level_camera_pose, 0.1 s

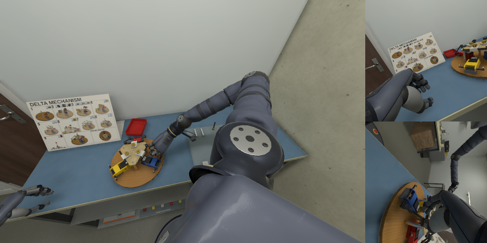R -145 553 339, -65 72 24, -33 1 -94, 13, tips 15 33 124, 24 61 125, 7 61 126, -10 40 66, -21 39 59. L -544 564 120, 27 88 38, 19 34 -92, 20, tips 15 -30 124, 21 -64 126, 4 -64 125, -12 -65 122, -27 -67 110. Base. Head -55 46. Camera 665, 0 72 70, 100 0 0
R464638335435572524467501406013t500500500i500500500m500500500r500500500l500500500 L364641280527588538519534408020t500500500i500500500m500500500r500500500l500500500 B500500500 E500500

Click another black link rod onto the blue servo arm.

R464639335435572523466500406007t500505500i500495500m500494500l500500499 L364641280527588538519534408019r500499500l500499500
